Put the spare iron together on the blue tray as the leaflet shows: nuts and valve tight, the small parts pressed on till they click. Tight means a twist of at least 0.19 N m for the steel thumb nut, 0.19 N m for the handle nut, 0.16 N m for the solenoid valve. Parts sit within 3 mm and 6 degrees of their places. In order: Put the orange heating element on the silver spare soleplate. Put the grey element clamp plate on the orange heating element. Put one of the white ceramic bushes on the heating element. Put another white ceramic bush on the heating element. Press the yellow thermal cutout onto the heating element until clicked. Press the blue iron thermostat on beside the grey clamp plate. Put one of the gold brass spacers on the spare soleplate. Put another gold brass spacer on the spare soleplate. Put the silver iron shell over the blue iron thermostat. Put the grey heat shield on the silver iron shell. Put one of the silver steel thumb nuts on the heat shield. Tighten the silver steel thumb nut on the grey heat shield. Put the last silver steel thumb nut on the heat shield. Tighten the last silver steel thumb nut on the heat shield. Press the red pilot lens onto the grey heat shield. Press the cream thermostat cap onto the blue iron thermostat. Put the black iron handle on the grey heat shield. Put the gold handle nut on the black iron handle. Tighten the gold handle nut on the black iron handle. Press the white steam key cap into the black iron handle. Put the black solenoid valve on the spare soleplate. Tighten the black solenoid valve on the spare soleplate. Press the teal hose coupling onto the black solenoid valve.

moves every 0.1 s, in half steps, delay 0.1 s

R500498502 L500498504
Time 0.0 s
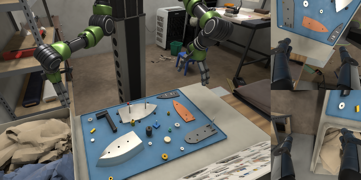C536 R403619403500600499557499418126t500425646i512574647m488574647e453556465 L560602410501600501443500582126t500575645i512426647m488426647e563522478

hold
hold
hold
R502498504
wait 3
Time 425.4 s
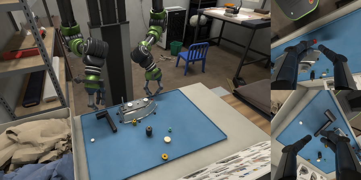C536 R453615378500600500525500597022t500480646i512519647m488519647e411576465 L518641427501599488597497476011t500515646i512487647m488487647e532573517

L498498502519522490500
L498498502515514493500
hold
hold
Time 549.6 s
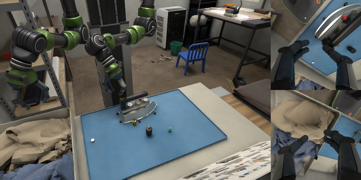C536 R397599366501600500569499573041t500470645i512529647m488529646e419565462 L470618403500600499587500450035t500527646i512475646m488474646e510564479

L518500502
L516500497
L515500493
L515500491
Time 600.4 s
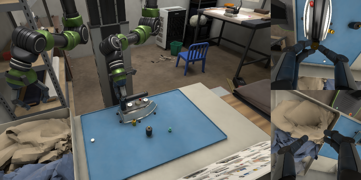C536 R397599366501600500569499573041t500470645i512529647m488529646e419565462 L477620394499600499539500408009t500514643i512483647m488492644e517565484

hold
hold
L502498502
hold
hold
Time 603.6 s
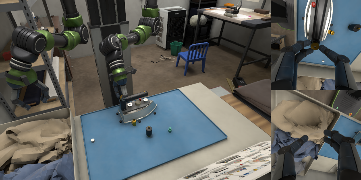C536 R397599366501600500569499573041t500470645i512529647m488529646e419565462 L477619395499600499562500422018t500518644i512479647m488487645e515565482

L506498505500392500500t500499499m500502499
L504498502500424498500
L502500502500460498500
L502500502m500504499
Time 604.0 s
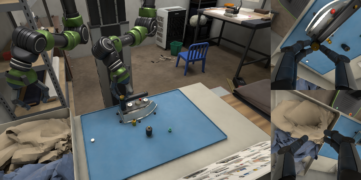C536 R397599366501600500569499573041t500470645i512529647m488529646e419565462 L478620395500600499589500454018t500517643i512479647m488486645e510563476

L502500502500498500500m500505498
hold
Lt500498499m500505498
Lm500506498
hold
hold
Lm500507498
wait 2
Lt500502502i500503499m500499501
L502498502t500496500i500508498m500503500
Lt500490497i500512496m500507498
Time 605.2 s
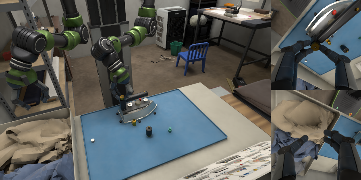C536 R398599366501600500569499573041t500470645i512529647m488529646e419565462 L478620395500600499589500454018t500518644i512480647m488486645e510563476

hold
L502498502t500496499i500506499m500505499
Lt500499500i500503500m500503500
Lt500500501i500502500m500502500
Lt500499500i500503499m500503499
Lt500493497i500507497m500507497
Lt500486494i500512495m500512495
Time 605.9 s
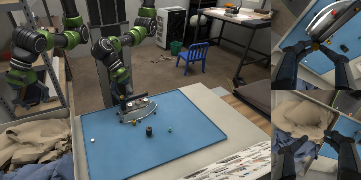C536 R398599366501600500569499573041t500470645i512529647m488529646e419565462 L478620395500600499589500454013t500516644i512484646m488487645e510563476

Lt500482492i500516494m500515494
Lt500484493i500514495
Lt500487494i500512495m500512495
Lt500485493i500514495m500514494
Lt500482492i500516494m500516494
Lt500481491i500517493m500517493
hold
L502498502500502500500
L502498502500518500500
L502498504500534500500
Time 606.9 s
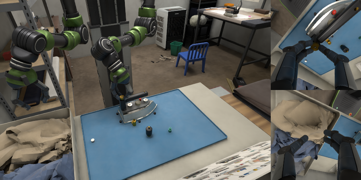C536 R398599366501600500569499573041t500470645i512529647m488529646e419565462 L478620395499600499586500449012t500515643i512484646m488488645e511563476

L502498504500532500500
Lt500484493i500514495m500514494
Lt500483492i500515494m500515493
Lt500482492i500516494m500516493
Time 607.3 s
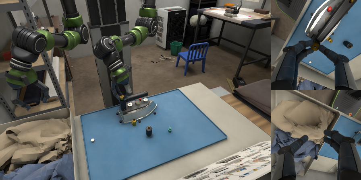C536 R398599366501600500569499573041t500470645i512529647m488529646e419565462 L478620395499600500580500440011t500515643i512484646m488488645e512564478

hold
L502498504500502500500
L502498504500516500500
L502500504500530500500
L502500504498528500500
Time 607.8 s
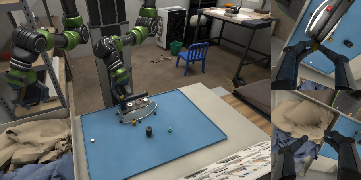C536 R398599366501600500569499573041t500470645i512529647m488529646e419565462 L478620395499600500575500434011t500515643i512484646m488489645e513564479

hold
L502500504500506500500
hold
hold
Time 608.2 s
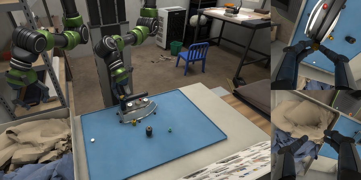C536 R398599366501600500569499573041t500470645i512529647m488529646e419565462 L478620394499600499570500429011t500515643i512484646m488489645e513564480

L502500504500518500500
L502500504500532500500
L502500504498530500500
hold
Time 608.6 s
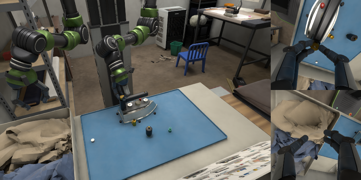C536 R397599366501600500569499573041t500470645i512529647m488529646e419565462 L477620394499600499560500420011t500515643i512483646m488490645e514564481

Li500518493m500512494
hold
L503500506500502500500
hold
hold
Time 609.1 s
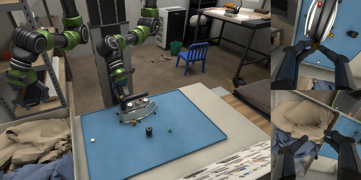C536 R397599366501600500569499573041t500470645i512529647m488529646e419565462 L477620394499600499558500419011t500515643i512483646m488491645e515565482

L502498502
hold
hold
Lt500481491i500520491m500512494
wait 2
L502498502
hold
Lt500482492i500520492m500511495
Lt500491497i500510497m500505498
Lt500501500i500500501m500499500
Lt500502500i500499500m500498500
Lt500503500i500498500m500498500
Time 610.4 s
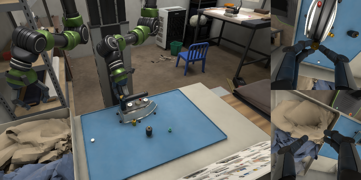C536 R398599366501600500569499573041t500470645i512529647m488529646e419565462 L477619394499600499558500419013t500516644i512482647m488490645e515565482

Li500498499m500498500
hold
Lt500499500
hold
Lm500499499
Li500501500
Lm500500499
hold
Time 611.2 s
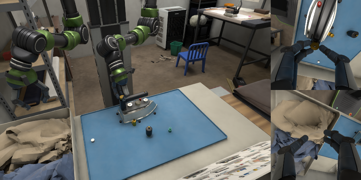C536 R398599366501600500569499573041t500470645i512529647m488529646e419565462 L477619394499600499558500419017t500517644i512480646m488487644e515565482

hold
L505500507
L509498509500496500500m500501500
L509498509500474500500
L507500509500448500500
L505500509502430500500m500502500
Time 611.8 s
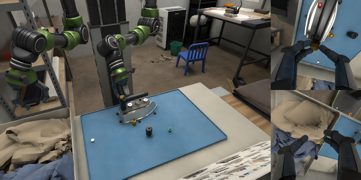C536 R397599366501600500569499573041t500470645i512529647m488529646e419565462 L478619395499600499568500427017t500517644i512480646m488486645e514564481

L505500507500428498500
L504500504500448498500t500499499
L502502504m500504499
hold
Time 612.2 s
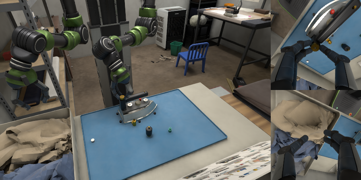C536 R398599366501600500569499573041t500470645i512529647m488529646e419565462 L479620395500600499589500454018t500518644i512480646m488485646e511563476

Lm500505498
Lm500506498
hold
Lm500506498
Lm500507498
hold
Lm500507498
Lt500498499m500508497
hold
Lt500497499m500508497
Lt500497500
Lm500509497
